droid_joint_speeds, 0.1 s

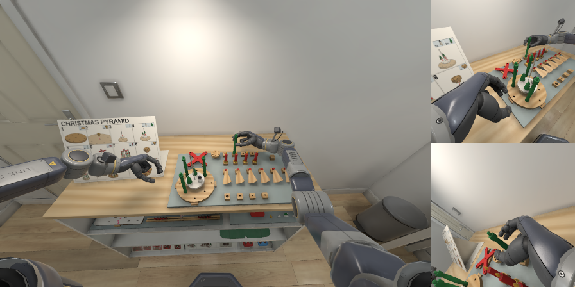R joints 16 57 -17 23 100 -71 -16, 681 -102 122, -18 97 -18, 98 18 0, 31, tips 15 24 124, 24 70 125, 6 70 125, -10 40 66, -21 39 59. L joints 77 104 -116 100 -23 31 152, 452 241 141, -15 -55 -82, -96 27 0, 31, tips 15 -24 124, 24 -70 125, 6 -70 125, -10 -40 66, -21 -39 60. Torso joints 626. Base. Camera 118 2 614, 74 0 -67, 1 -100 0

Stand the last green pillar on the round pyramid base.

[0.02, 0.00, 0.00, 0.00, 0.00, -0.02, -0.01, 0.67, 0.000, 0.000, 0.000, 0.000, 0.000, 0.000, 0.000, 0.000, 0.000, 0.000, 0.000, 0.000, 0.000, 0.000, 0.000, 0.00, 0.00, 0.00, 0.00, 0.00, 0.00, 0.00, 0.68, 0.000, 0.000, 0.000, 0.000, 0.000, 0.000, 0.000, 0.000, 0.000, 0.000, 0.000, 0.000, 0.000, 0.000, 0.000, 0.000, 0.000, 0.000, 0.00]
